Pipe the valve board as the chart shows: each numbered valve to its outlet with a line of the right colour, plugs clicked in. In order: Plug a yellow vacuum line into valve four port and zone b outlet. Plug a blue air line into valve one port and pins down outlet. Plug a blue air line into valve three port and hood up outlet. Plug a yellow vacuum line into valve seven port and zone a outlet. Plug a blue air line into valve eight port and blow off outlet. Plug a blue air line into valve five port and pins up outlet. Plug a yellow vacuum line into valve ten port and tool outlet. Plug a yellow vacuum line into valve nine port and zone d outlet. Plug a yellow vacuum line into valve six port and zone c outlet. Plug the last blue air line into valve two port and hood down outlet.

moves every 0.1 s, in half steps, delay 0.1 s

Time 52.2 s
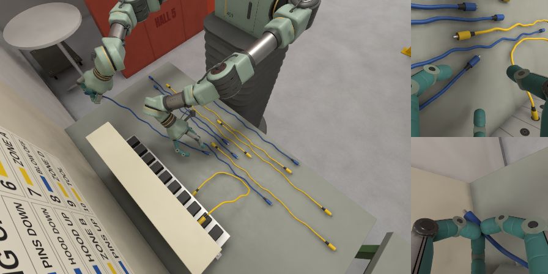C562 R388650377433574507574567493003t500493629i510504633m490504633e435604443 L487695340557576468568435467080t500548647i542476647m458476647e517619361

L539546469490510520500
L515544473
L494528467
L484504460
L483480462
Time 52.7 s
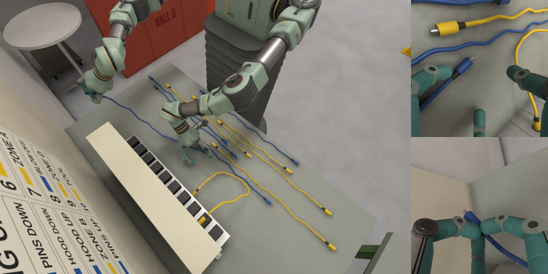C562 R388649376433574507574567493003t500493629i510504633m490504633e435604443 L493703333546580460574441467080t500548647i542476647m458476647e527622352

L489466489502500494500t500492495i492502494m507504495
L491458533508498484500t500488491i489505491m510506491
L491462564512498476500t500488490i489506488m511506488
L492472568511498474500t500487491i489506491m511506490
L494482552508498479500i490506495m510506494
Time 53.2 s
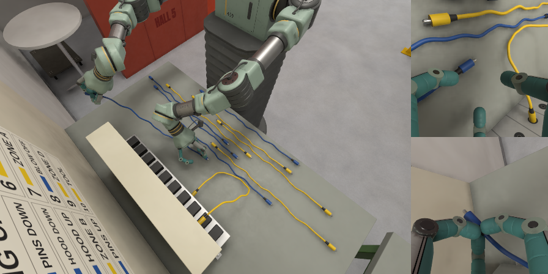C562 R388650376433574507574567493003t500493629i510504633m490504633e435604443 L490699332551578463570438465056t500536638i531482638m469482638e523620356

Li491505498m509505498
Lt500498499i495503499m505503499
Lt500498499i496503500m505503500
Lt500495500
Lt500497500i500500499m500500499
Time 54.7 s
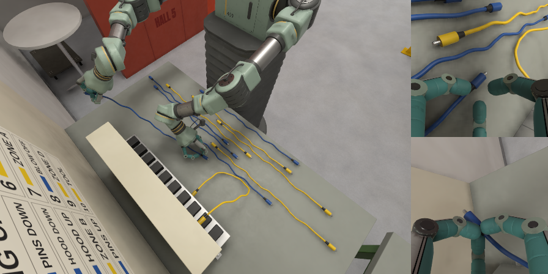C562 R388650376433574507574567493003t500493629i510504633m490504633e435604443 L494705335555574462561433458025t500520633i518490633m482490633e523626358

hold
L503510503
Lt500495500i496500501m504500501
Li496500501
L506506500500500500500t500495500i495500501m505500501
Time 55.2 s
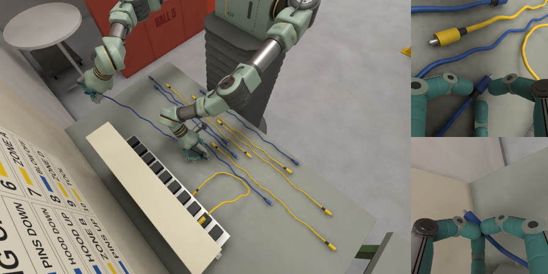C562 R388649377433574507574567493003t500493629i510504633m490504633e436604443 L494709334554574461560433457022t500519633i518493632m483493632e524629358

Lt500496500i495500501m505500501
Lt500496500i495499501m505500501
Lt500496500i494500500m505500500
Lt500501500i498498500m506500500
Lm505501500
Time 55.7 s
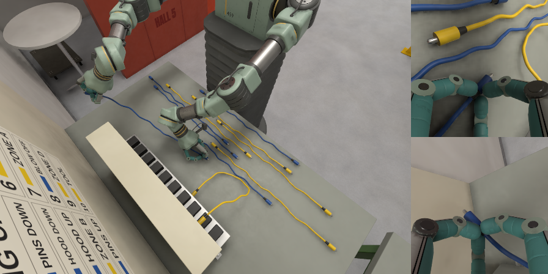C562 R388650377433574507574567493003t500493629i510504633m490504633e436604443 L494709334554575461561433456009t500513633i512496633m489496633e524629358

L506498502t500499499i496499498m502500499
L505488503t500495498i493501496m505501496
L503468503t500494497i491502495m506501495
L498444506m508503494
L494428507t500498499
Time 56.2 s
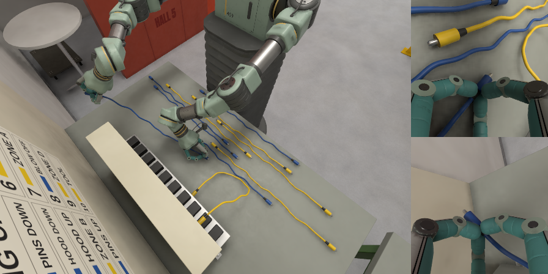C562 R388650376433574507574567493003t500493629i510504633m490504633e436604443 L495709334554575461561433457007t500511631i512495633m490496633e524629357

L493428511
L495444511
Li491503494
R503498503 L499484504
hold
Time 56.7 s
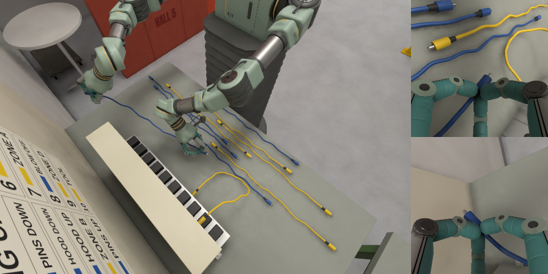C562 R388650376433574507574567493003t500493629i510504633m490504633e435604443 L493697335554574461561433457006t500510631i512495633m490496633e524620355

hold
Lm509502494
L503496503
hold
R509498506500498500500 L505494503500502500500t500500501m509502493
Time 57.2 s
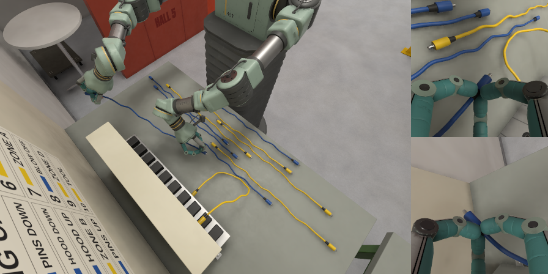C562 R388650376433574507574567493003t500493629i510504633m490504633e435604443 L493697335554574461560433457006t500510631i512495633m490496633e524619355

R516498510500496500500 L507492504500508500500
R532500521500492500500 L514484504500520500500
R553502535501488498500 L522476504501534502500
R574504547499484498500 L532464504501550502500i490503493m509501494
R594504558499480498500 L540456504501564502500
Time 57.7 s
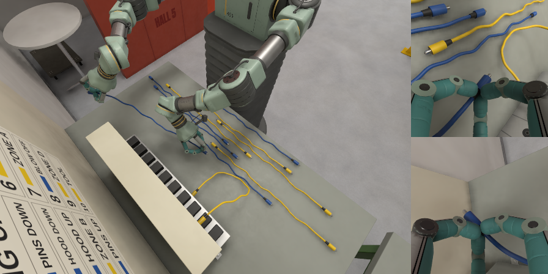C562 R390650378433574505574567495003t500493629i510504633m490504633e433604447 L494696335552574458558433453006t500511631i512495633m490496633e526617352

R609506566499476498500 L547450504502574501500
R618506571501474496500 L551448503502578501500
R620508571501474496500 L553448504502580501500
R620510571501474496500 L553448504502580501500
R617510573501474496500 L551450503502580501500m510501494
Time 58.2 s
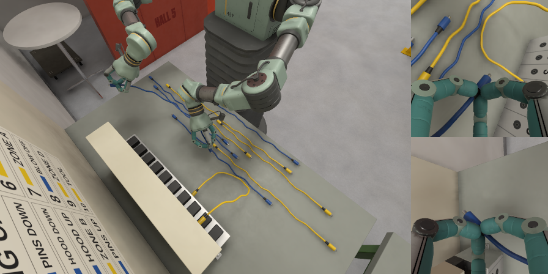C562 R411652390434575493575566507003t500493629i510504633m490504633e425602460 L502687335524575439528434430006t500511632i512495633m490496633e543610341

R617510575503474497500 L549450501502580501500
R611508571503476497500 L546454500502576501500i489503492m510501493
R601508564503478497500 L541460501500570500500
R583508553502482499500 L535466501500556500500t500496497i490504494m508504494
R560506539501486498500 L526474503500542500500
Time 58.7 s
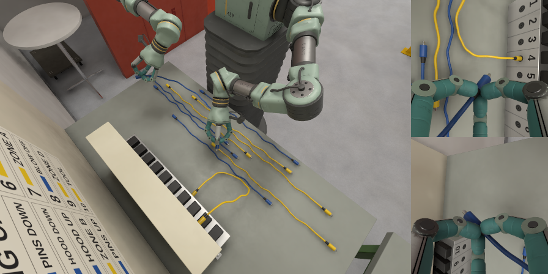C562 R432654402437576483574565519003t500493629i510504633m490504633e423596464 L510678335492577436492436424006t500511632i512495633m490496633e569608332

R537504524 L516482502501526498500t500497498i491503495m507503495
hold
L501494502m508502495
R503498505
hold
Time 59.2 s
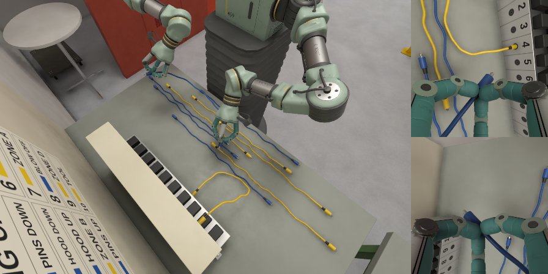C562 R442655408439576478572564525003t500493629i510504633m490504633e424594463 L513675335478577440473436428004t500508629i511496633m490497633e580608331

hold
hold
R501498502
hold
R500498500 L499498504
hold
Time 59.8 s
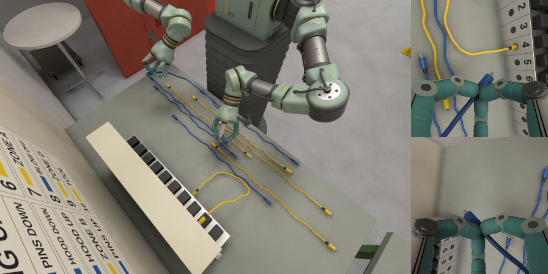C562 R442655408439577479572564525003t500493629i510504633m490504633e424594463 L513674335478577440473436428004t500508629i511496633m490497633e581608331

hold
hold
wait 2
B500502500
B500509500
R501498502 B500519500
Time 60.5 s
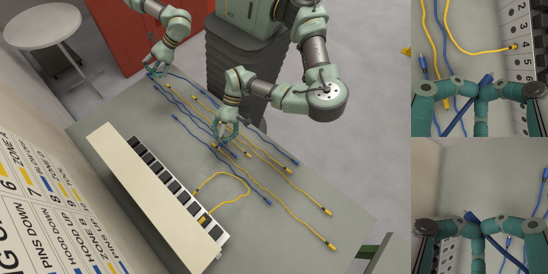C562 R442655408440577478572564525003t500493629i510504633m490504633e424594463 L513674335478577440473436428004t500508629i511496633m490497633e580608331

B500530500
B500540500
B500549500
B500556500
B500561500
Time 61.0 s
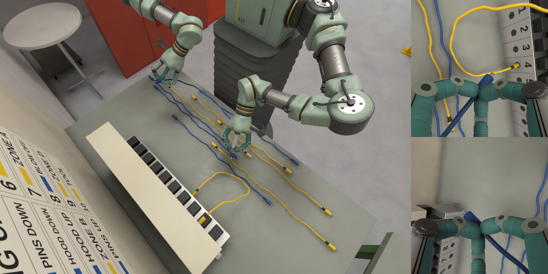C562 R452656397440577478573564525003t500493629i510504633m490504633e435594451 L524674324478577440473436428004t500508629i511496633m490497633e592608320

B500565500
B501567500
B501567500
B500565500
B500561501
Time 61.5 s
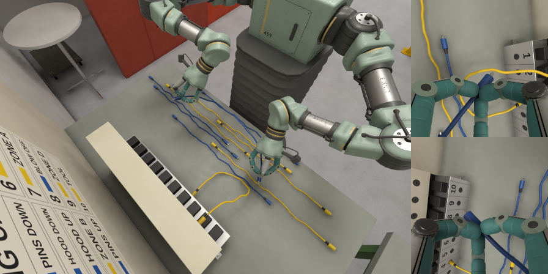C562 R477655372439577479572564525003t500493629i510504633m490504633e457594429 L549675299478577440473436428004t500508629i511496633m490497633e613608297

B500556501
B500549500
B500541500
B500532500
B500522500
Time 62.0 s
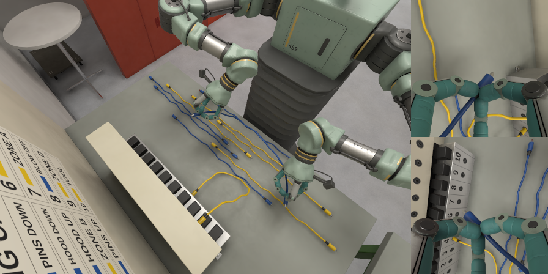C562 R495655353439577479572564525003t500493629i510504633m490504633e476594411 L567675280478577440473436428004t500508629i511496633m490497633e632608278

hold
hold
hold
hold
hold
